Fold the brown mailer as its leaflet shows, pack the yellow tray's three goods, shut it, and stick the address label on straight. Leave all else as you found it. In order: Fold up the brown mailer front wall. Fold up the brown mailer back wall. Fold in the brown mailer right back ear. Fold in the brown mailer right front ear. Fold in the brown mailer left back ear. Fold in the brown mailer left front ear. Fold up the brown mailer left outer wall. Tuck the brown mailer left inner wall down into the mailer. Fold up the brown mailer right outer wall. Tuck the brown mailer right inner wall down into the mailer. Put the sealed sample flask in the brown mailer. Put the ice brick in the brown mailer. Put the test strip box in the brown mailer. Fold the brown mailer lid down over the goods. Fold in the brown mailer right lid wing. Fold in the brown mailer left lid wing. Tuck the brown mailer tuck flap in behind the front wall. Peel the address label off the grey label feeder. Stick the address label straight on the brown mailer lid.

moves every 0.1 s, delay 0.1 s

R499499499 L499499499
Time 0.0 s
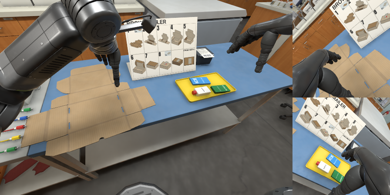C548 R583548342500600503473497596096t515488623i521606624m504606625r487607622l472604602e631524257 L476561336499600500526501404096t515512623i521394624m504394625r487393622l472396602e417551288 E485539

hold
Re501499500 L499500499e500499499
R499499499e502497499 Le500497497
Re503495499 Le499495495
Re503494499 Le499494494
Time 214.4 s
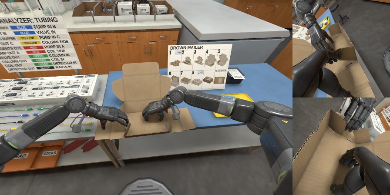C547 R510643343496600501400496505060t517507624i521582625m504582625r488583622l473586609e598579303 L458635326511599503402512483096t515512623i522391623m504393625r487393621l472396602e379589263 E497546

L470503486501490498500i500503501
L476504483501489497500
L483505482501488496500
L491505480502487496500
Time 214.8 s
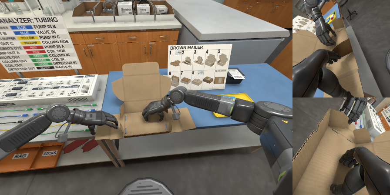C547 R510643343496600501400496505060t516507624i521582625m504582625r488583622l473586609e598579304 L447637321514599506406516469096t515513623i522394624m504393625r487393621l472396602e371583250 E497546

L494505480502487496500
L496506479503487495500
L496507479502487495500
L498507479502487496500
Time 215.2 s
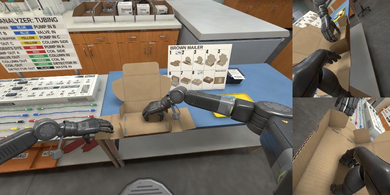C547 R510643343496600501400496505060t516507624i521582625m504582625r488583622l473586609e598579304 L445638314518598511413522456096t515513623i522394624m504393625r487393621l472396602e367577242 E497546

L500506480502487496500
L502505482503487496500
L503505485502488496500
L505506488503490495500
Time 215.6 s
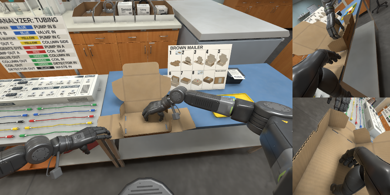C547 R510643344496600501400496505060t516507624i521582625m504582625r488583622l473586609e598579304 L445641305522596519425529440096t515513623i522394624m504393625r487393621l472396602e365568233 E497546

L505507490504491495500
L505507491505492496500
L504508491505491497500
L504510491506490496500
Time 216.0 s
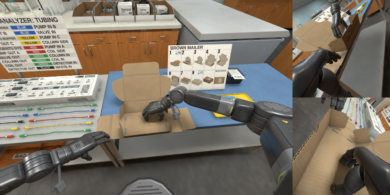C547 R510643344496600501400496505060t516507624i521582625m504582625r488583622l473586609e598579304 L447643301525593528435537434096t515513623i522394624m504393625r487393621l472396602e368577221 E497546

L504511491507489496500
L505512491507489496500
L506512492507489496500
L507513493508489495500
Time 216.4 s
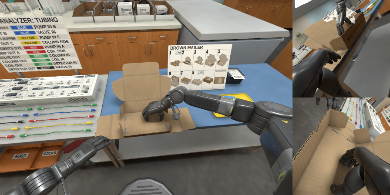C547 R510643344496600501400496505060t516507624i521582625m504582625r488583622l473586609e598579304 L448647298526589538446546430096t515513623i522394624m504393625r487393621l472396602e376587207 E497546

L507513493508488495500
L507512493507488496500
L508512494507489496500
L508513496508489495500
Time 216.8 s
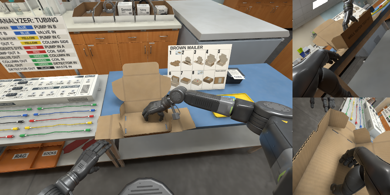C547 R510643344496600501400496505060t516507624i521582625m504582625r488583622l473586609e598579304 L450651296524582551461557428096t515513623i522394624m504393625r487393621l472396602e393598190 E497546

L508513498508489495500
L508513499507489495500
L508514501508489497500
L508515504508489498500
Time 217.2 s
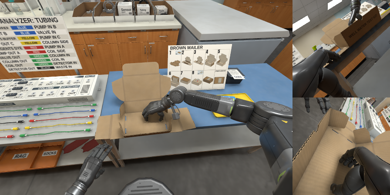C547 R510643344496600501400496505060t516507624i521582625m504582625r488583622l473586609e597579304 L453656295520574565477568430096t515513623i522394624m504393625r487393621l472396602e416606180 E497546

L509516507509489498500
L509516509509489498500
L508516510509489499500
L508514511508489499500
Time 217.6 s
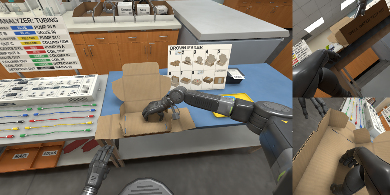C547 R510643344496600501400496505060t516508624i521582625m504582625r488583622l473586609e597579304 L455661297512566575488576436096t515513623i522394624m504393625r487393621l472396602e430611180 E497546

L507511514508489498500
L506508517508490499500
L503506524507491499500
L502503530505493500500
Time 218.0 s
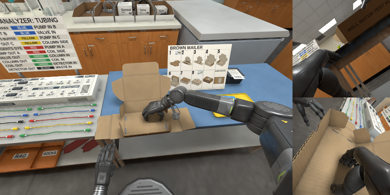C547 R510643344496600501400496505060t516508624i521582625m504583625r488583622l473586609e597579304 L458666303500555584499584445096t515513623i522394624m504393625r487393621l472396602e447619187 E497546

L500501526502496500500e509511519
L500500514e501505509
Le498501502
hold
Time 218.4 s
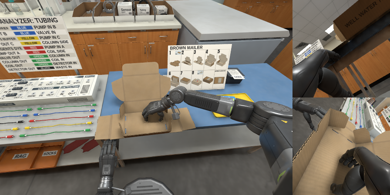C547 R510644344496600501400496505060t516508624i521582625m504583625r488583622l473586609e597579304 L458666311496552585502585448096t515513623i522394624m504393625r487393621l472396602e449622192 E497546

hold
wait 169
Le496500500
Le486501501
Le476502502
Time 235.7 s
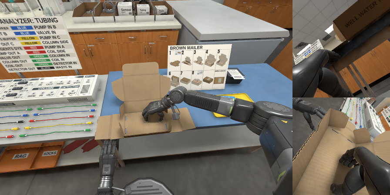C547 R510644344496600501400496505060t516508624i521582625m504583625r488583622l473586609e597579304 L458666311496552585502585448096t515513623i522394624m504393625r487393621l472396602e449622192 E497546

Le471502504
Le469502506
Le469501508
L500500501500500500500e468501510
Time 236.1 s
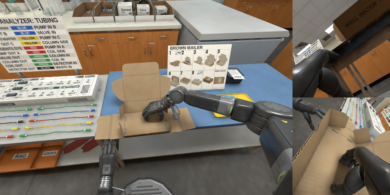C547 R510644344496600501400496505060t516508624i521582625m504583625r488583622l473586609e597579304 L458666311496552585502585448096t515513623i522394624m504393625r487393621l472396602e435622195 E497546

Le468501513
Le467501515
Le468500518
L499499501e471499517
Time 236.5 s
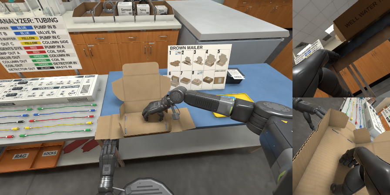C547 R510643344496600501400496505060t516508624i521582625m504583625r488583622l473586609e597579304 L458666311496552585502585448096t515513623i522394624m504393625r487393621l472396602e423623200 E497546

L498496501e481497510
Rt499504501 L498493500e491497501
Ri500499500 L498487501e496496495
L499484501e497496492
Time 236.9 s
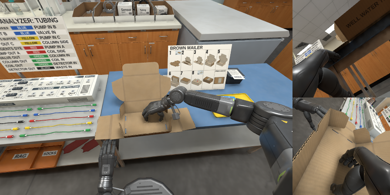C547 R510644344496600501400496505060t516508624i521582625m504583625r488583622l473586609e597579304 L457664311496552585502585448096t515513623i522394624m504394625r487393621l472396602e418622202 E497546

Rt499505500m500499500 L498481502499500500500e497495491
Rt499506500i500498500 L498482503m499499499e498495491
L499481506498500500500m499498499e500496492
L500481508497500500500e503498493
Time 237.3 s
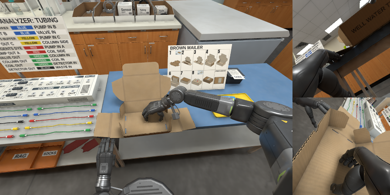C547 R510644344496600501400496505060t516508624i521582625m504582625r488583622l473586609e597579304 L456658311496553585502585447096t515512623i522394624m504396626r487393621l472396602e417620199 E497546

Rt499505500 L501481509496500500500m500496499
Ri500499500 L503483510496501500500m500496499
Rt499504500 L506484510497501500500i499500500
L508485511497501500500m500499500
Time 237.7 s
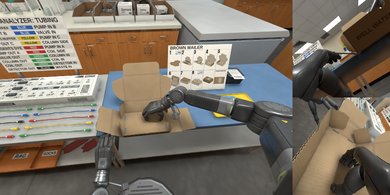C547 R510643344496600501400496505060t516508624i520582625m504582625r488583622l473586609e597579304 L457651314497557582502582443096t515512623i521395624m504393625r487393621l472396602e420620196 E497546

L509486511496501500500m500501500
Rt499503500i501500500m500501500 L510487511496502500500i501498499m500501501
L511488510496502500500e521504498
L513489510496502500500i501497499e518504501
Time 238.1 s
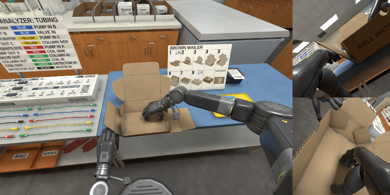C547 R510643344496600501400496505060t516508624i521582625m504582625r488583622l473586609e597579304 L461646318499561579501579439096t515512623i520395624m504393625r487393621l472396602e428621195 E497546

Rt499502501 L513489511496502500500i501498499e514505505
L513490510496502500500e507505508
L511493509i501500500e500505510
Rt499503500 L508495506497500501500i501501501e497504509
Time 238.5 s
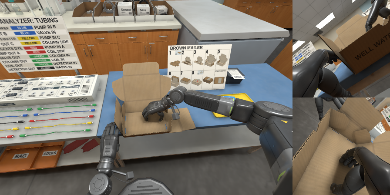C547 R510644344496600501400496505060t516508624i521582625m504582625r488583622l473586609e597579304 L465642321501564576500576436096t515512623i521394624m504393626r487393621l472396602e432623197 E497546

Rt499505500i500499500m500499500 L504497504i501503501
Ri500498500 L502500502i501504501
Li501504501
Rt499504501i500499501 Li501505502
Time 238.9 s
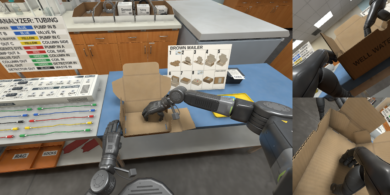C547 R510644344496600501400496505060t516508624i521582625m504582625r488583622l473586609e597579304 L467641322500566575499575434096t515512623i521397625m504393626r487393621l472396602e431624199 E497546

Rm500500501 Li501506502
Rt499503500 Li501504501
hold
Rt499504500i500499500
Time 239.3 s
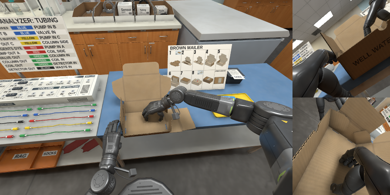C547 R510643344496600501400496505059t516508624i521582626m504582625r488583622l473586609e597579304 L467641322500566575499575434096t515512623i521402626m504393626r487393621l472396602e431624199 E497546

Li501501500
R502512498t499503501 Li501500500
Ri500500499
hold
